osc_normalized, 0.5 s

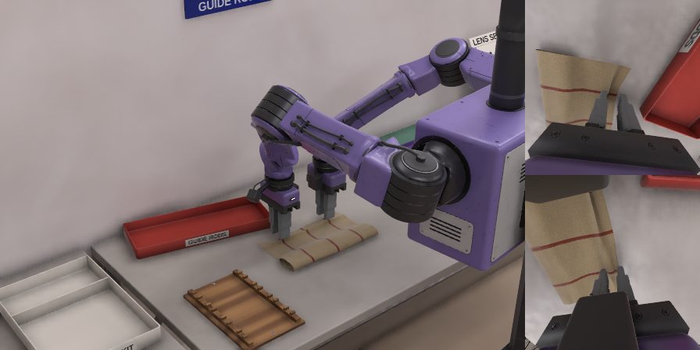R 528 -64 831, 0 0 -100, 99 -14 0, 18. L 548 77 829, 0 0 -100, 99 -14 0, 21. Base. Camera -582 1209 1815, 64 -61 -46, -70 -72 -2

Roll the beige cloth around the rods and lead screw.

[0.000, 0.000, 0.004, 0.000, 0.000, 0.000, 0.62, 0.000, 0.001, 0.004, 0.000, 0.000, 0.000, 0.62, 0.000, 0.000, 0.000]
